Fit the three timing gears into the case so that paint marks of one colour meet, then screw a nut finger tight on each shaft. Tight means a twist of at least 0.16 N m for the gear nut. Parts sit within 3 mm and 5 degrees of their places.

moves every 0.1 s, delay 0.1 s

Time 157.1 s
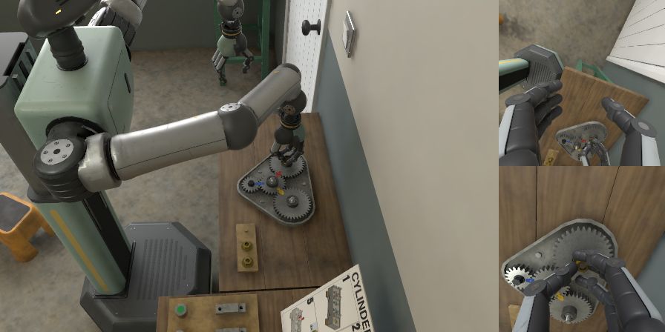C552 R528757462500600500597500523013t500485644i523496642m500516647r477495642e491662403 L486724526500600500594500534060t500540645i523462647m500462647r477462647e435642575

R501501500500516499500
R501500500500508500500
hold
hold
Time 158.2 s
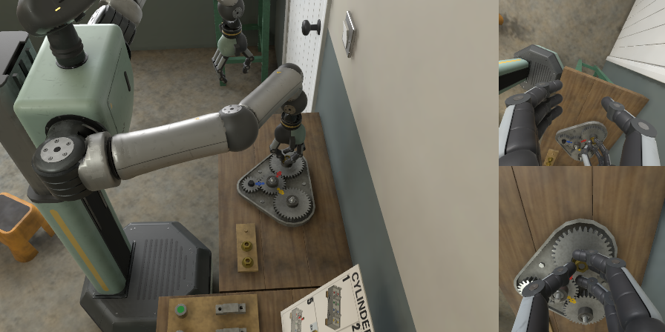C552 R529757462500600500600500508018t500482644i523497642m500517647r477496642e491663403 L486724526500600500594500534060t500540645i523462647m500462647r477462647e435642575

Rt500496500i500506501m500505500r500506501
Rt500491500i500517503m500507499r500516503
Rt500485501i500520504m500510500r500519504
Rt500488501i500521504m500507500r500521504
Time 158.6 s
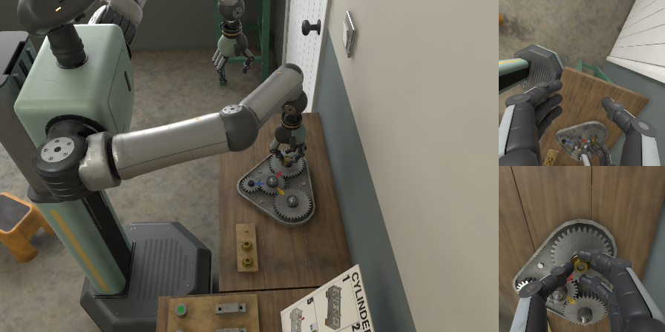C552 R529757462500600500600500508031t500475644i523510644m500524647r477508644e491663403 L486724526500600500594500534060t500540645i523462647m500462647r477462647e435642575

Rt500494501i500515502m500503500r500517502
Rt500500501i500510501m500499500
Rm500499500
Rt500503500
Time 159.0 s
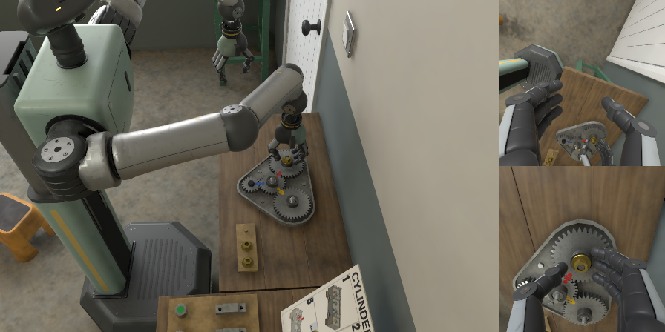C552 R529757463500600500600500508039t500470645i523525646m500526647r477524646e491663403 L486724526500600500594500534060t500540645i523462647m500462647r477462647e435642575

Rt500503500
hold
hold
R499500499500494499500
R499500499500487499500
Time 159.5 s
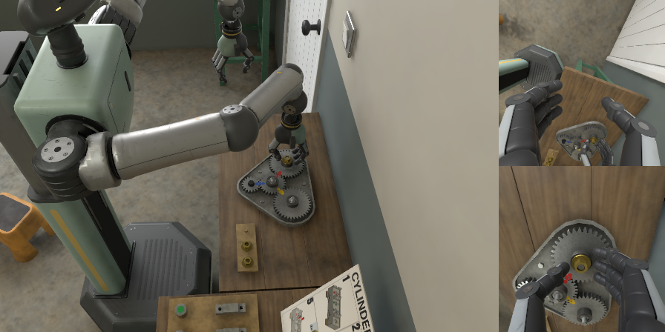C552 R529757463500600500599500512036t500472645i523525646m500526647r477525646e491663403 L486724526500600500594500534060t500540645i523462647m500462647r477462647e435642575

R499499499500479500500
R498498499500472500500
R498498499501463499500
R499499498501456499500
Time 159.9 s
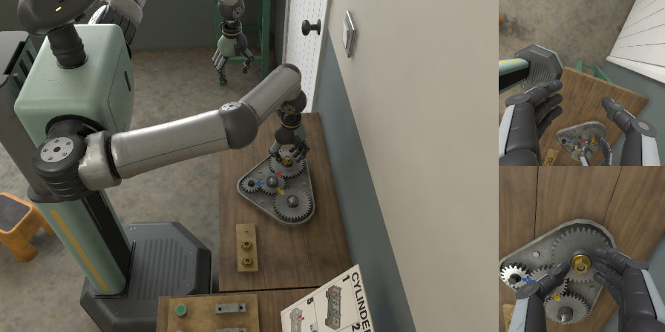C552 R529757463501600500586499552036t500472645i523525646m500526647r477525646e491661403 L486724526500600500594500534060t500540645i523462647m500462647r477462647e435642575

R499499498500452500500
R499498499500449500500e497486506
R499499499501449500500
R499499499501449500500
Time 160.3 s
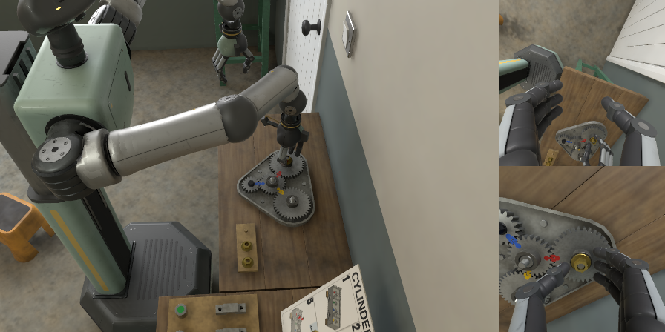C552 R529757462501600501527498596036t500472645i523525646m500526647r477525646e490655404 L486724526500600500594500534060t500540645i523462647m500462647r477462647e435641575

R498499499501448500500
R499499498501448500500e498495504
R499499498501448500500e499502503
R499499499501448500500e499504504
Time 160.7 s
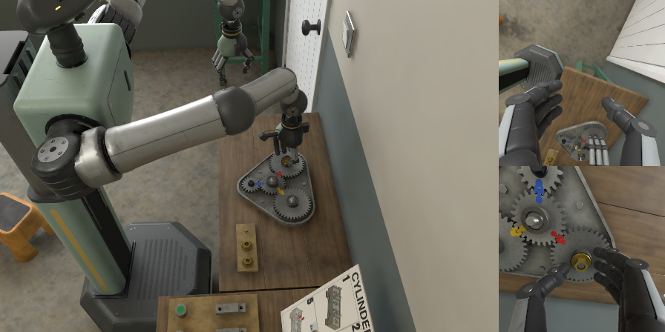C552 R529757462499600503450497587036t500472645i523525646m500526647r477525646e489652405 L486724526500600500594500534060t500540645i523462647m500462647r477462647e435642575

R499499499500448501500e499504506
R499499499500448501500e499505507
R498500499501449500500e498504508
R498500499500449500500e498504508
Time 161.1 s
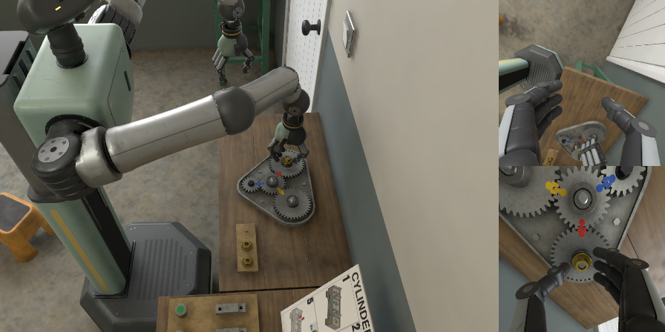C552 R529757463496600501403496526036t500472645i523525646m500526647r477525646e489653406 L486724526500600500594500534060t500540645i523462647m500462647r477462647e435642575

R499498499500449501500e498505509
R499499499500448501500e498506509
R498500499500447500500e498506509
R499499499500447500500e498505509
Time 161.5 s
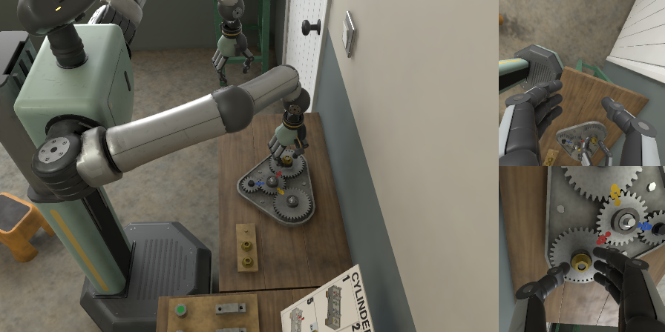C552 R529757463496600498414495449036t500472645i523525646m500526647r477525646e489655409 L486724526500600500594500534060t500540645i523462647m500462647r477462647e435641575

R499499499500449500500e497503509
R498500499499448500500e497502508
R498499499499448500500e497501506
R499499500500449500500e499501503
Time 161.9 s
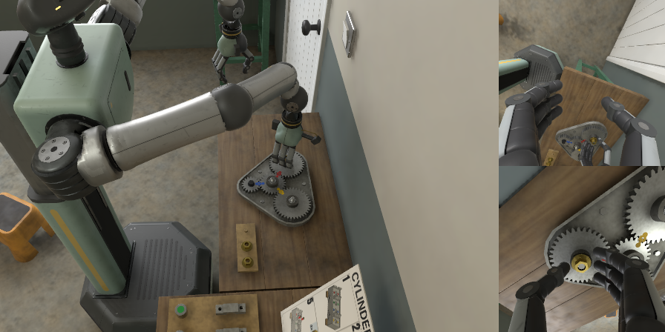C552 R528757463498600494465494407036t500472645i523525646m500526647r477525646e488655411 L486724526500600500594500534060t500540645i523462647m500462647r477462647e435641576

R499499499500450500500e500503501
R499499498499454500500
R498500498499459500500e500501499
R499498499500467500500
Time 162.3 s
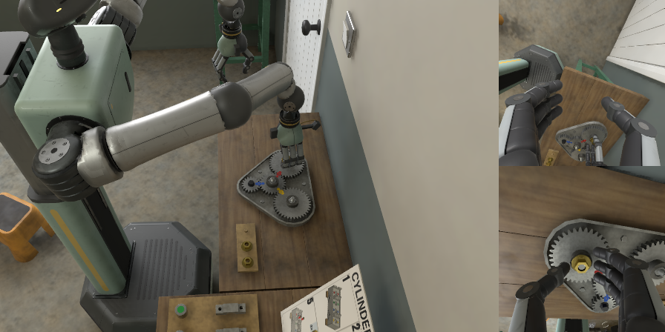C552 R529757463503600493542493410036t500472645i523525646m500526647r477525646e488654410 L486724526500600500594500534060t500540645i523462647m500462647r477462647e435642575

R499500499500476500500
R500499499500484499500
R499499499500491500500
hold
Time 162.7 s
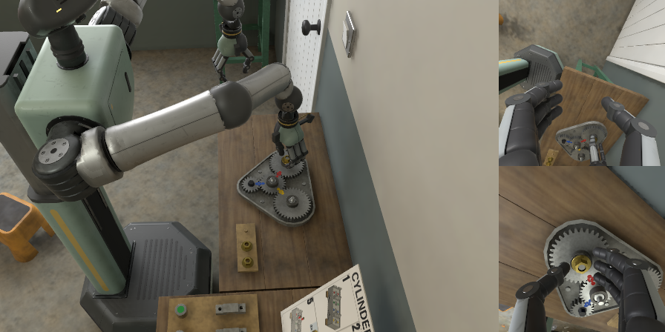C552 R529757462505600494565493424036t500472645i523525646m500526647r477525646e488652410 L486724526500600500594500534060t500540645i523462647m500462647r477462647e435642575

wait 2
Rt500504500i500497501m500496500r500497501
R498499499t500506500i500496501m500495500r500496501
Ri500495500m500495500r500496500
Rt500506500i500494500m500495500r500494500
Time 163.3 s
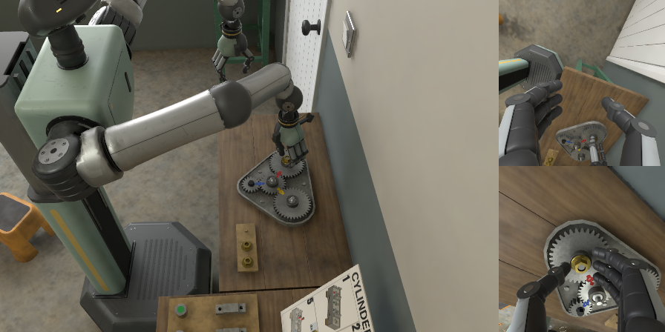C552 R529757463504600494565493425031t500475645i523524647m500524647r477523647e488652410 L486724526500600500594500534060t500540645i523462647m500462647r477462647e435642575

Rt500506500i500494500m500495500r500494500
Rt500506500i500494500m500495500r500495500
Rt500506500i500494500m500495500r500494500
Rt500506500i500494500m500495500r500494500
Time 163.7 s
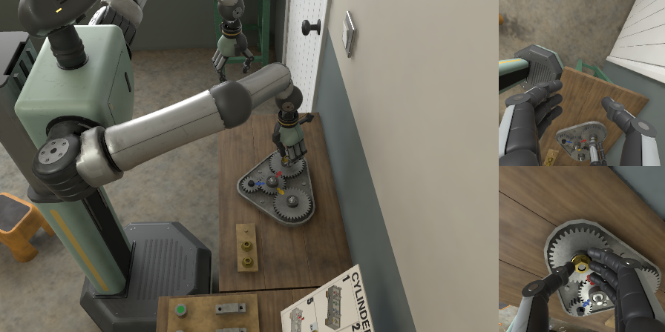C552 R529757463504600494565493425018t500482645i523516647m500517647r477517647e488652410 L486724526500600500594500534060t500540645i523462647m500462647r477462647e435642575

Rt500501500i500494500m500499500r500494500
Ri500494499r500494499
Rt500500499i500494500r500494500
Ri500494500r500495500
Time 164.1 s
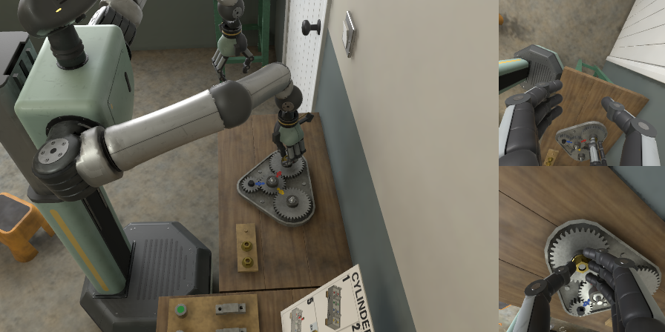C552 R529757463504600494565493425017t500482646i523510647m500517647r477510647e488652410 L486724526500600500594500534060t500540645i523462647m500462647r477462647e435642575

Ri500495500r500495500
Rt500507498i500498499m500496499r500498499
Rt500517493i500495496m500491496r500495496
Rt500526487i500491494m500486494r500491494
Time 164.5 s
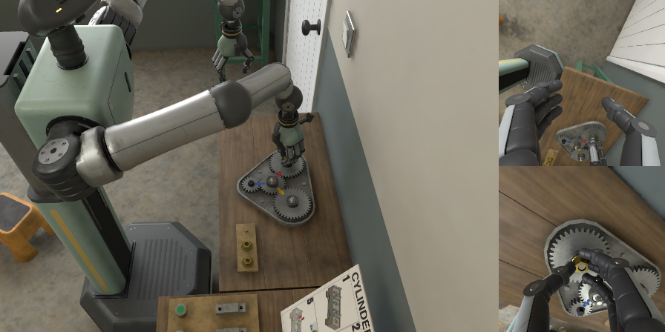C552 R529757463504600494565493425016t500483645i523505646m500516647r477505646e488652410 L486724526500600500594500534060t500540645i523462647m500462647r477462647e435642575

Rt500526487i500491495m500484494r500491495
Rt500523488m500482493
Rm500480493
Rt500521489m500479492
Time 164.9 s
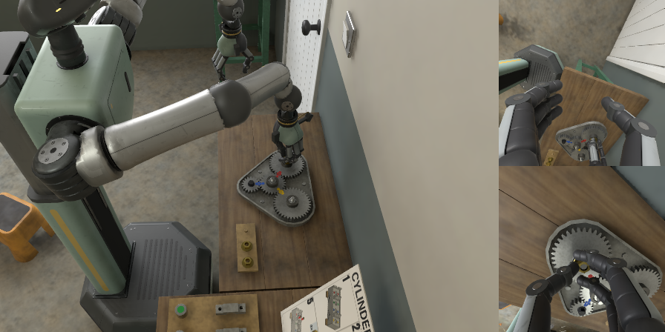C552 R528757463504600494565492425014t500487644i523496641m500519647r477496641e488652410 L486724526500600500594500534060t500540645i523462647m500462647r477462647e435642575

Rr500499500
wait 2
R501499497501511500500
R501499497501523500500
R501499497500533500500
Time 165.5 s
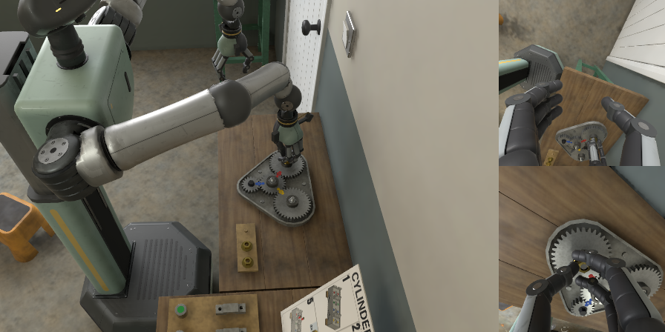C552 R528757463504600494557493418014t500487644i523495641m500519647r477495641e488654410 L486724526500600500594500534060t500540645i523462647m500462647r477462647e435642575

R501499497500541500500
R500499496500546500500
R500499496500546500500i500499500m500478492
R499499496500546500500
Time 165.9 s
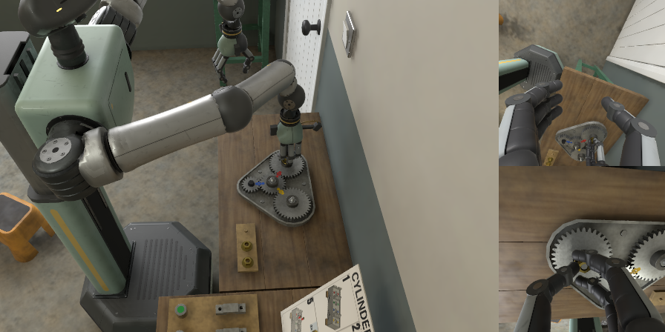C552 R529757464500600492508492401013t500488644i523495641m500518647r477495641e488658411 L486724526500600500594500534060t500540645i523462647m500462647r477462647e435642575

R498500496500547499500e500507501
R498500496500546500500e500502501 Le501499500
R497500496500545500500e500501501
R497500497500538500500
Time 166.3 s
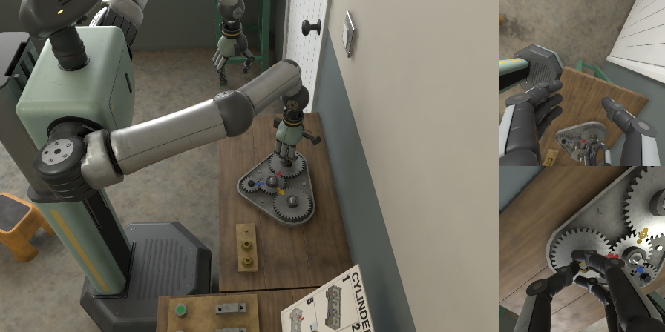C552 R529757463495600494436493423013t500488644i523494641m500518647r477495641e488661411 L486724526500600500594500534060t500540645i523462647m500462647r477462647e435641575

R496500497500527500500
R496500498500515500500
hold
hold
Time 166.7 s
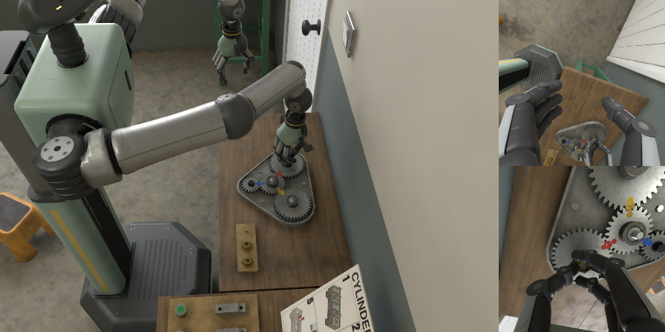C552 R530757463494600496415493449013t500488644i523494641m500518647r477495641e489662411 L486724526500600500594500534060t500540645i523462647m500462647r477462647e435641575

R496500498501511500500e500498499
R496500498501523500500 Le501502500
R496501498500533500500e501501496
R496501499500541500500t500520490m500480492
